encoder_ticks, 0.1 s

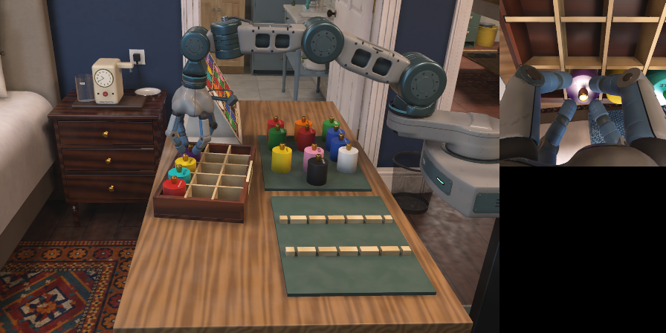R joints 22 -24 62 38 7 76 -43, 771 -66 86, 8 -3 -100, 79 61 5, 40, tips 0 -32 157, 25 0 156, 0 26 157, -26 0 157. Torso joints 596. Base. Camera 684 1111 585, -5 -90 -43, -100 4 2
2301,1778,2754,2477,2130,2908,1560,40,0,-32,157,25,0,156,0,26,157,-26,0,157,596,0,0,2048

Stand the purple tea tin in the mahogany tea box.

2303,1776,2750,2481,2132,2907,1558,13,0,-17,153,15,0,151,0,10,150,-10,0,150,596,0,0,2048
